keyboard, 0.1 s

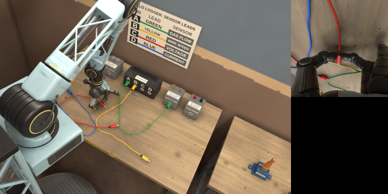R -102 1213 905, 11 99 -6, 57 -2 82, 10, tips 0 -19 156, 30 115 165, 0 14 158, -30 117 163. Base. Camera 1227, 10 77 63, 99 -13 0

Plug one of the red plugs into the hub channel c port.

> d7 r17 w2 i1 q3 x10 index 0 -3 2 ring 0 -2 1
